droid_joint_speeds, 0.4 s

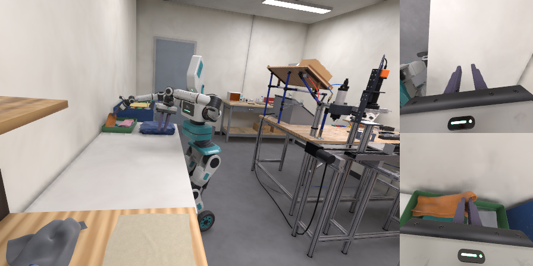R joints 106 69 -121 59 -101 35 22, 622 -713 958, 64 -39 -66, -42 -90 13, 10. L joints 128 50 -107 107 -71 87 144, 456 223 1063, 18 -4 -98, 98 0 18, 30. Torso joints 329. Base. Camera 953 1465 1455, -52 -80 -29, -85 52 9

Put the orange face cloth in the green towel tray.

[-0.18, 0.02, 0.11, -0.36, 0.38, -0.10, -0.54, 0.95, 0.00, 0.00, 0.00, 0.00, 0.00, 0.00, 0.00, 0.76, 0.000, 0.000, 0.000, 0.000]
